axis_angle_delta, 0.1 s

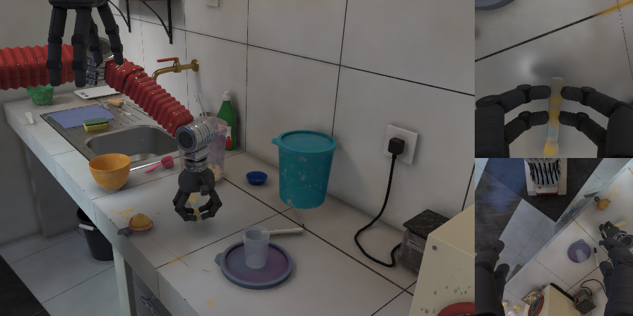R 465 81 504, 0 0 -100, 0 100 0, 126, tips 18 -74 147, 18 74 147, -18 74 147, -18 -74 147. L 559 395 32, 1 0 -100, -91 -42 -1, 10, tips 18 15 130, 18 -11 130, -18 -13 130, -18 14 131. Camera 771 -553 654, -10 90 -42, 99 12 1

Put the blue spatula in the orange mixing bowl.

right position: 0.0 0.0 0.0
left position: 0.0 0.1 1.1; rotation: 0.37 -0.73 -0.58 0.1; gripper: 0.0; thumb: 0.0 -0.2 -0.1; index: 0.0 0.5 -0.2; middle: 0.0 0.6 -0.3; ring: 0.0 -0.7 -0.3
